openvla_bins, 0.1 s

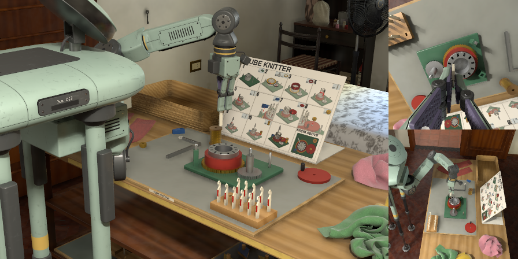R 85 -74 1733, -1 94 34, -50 -30 81, 4. Base. Camera 763, 1 -94 -34

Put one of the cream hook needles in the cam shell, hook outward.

127 127 139 129 95 116 0 128 128 128
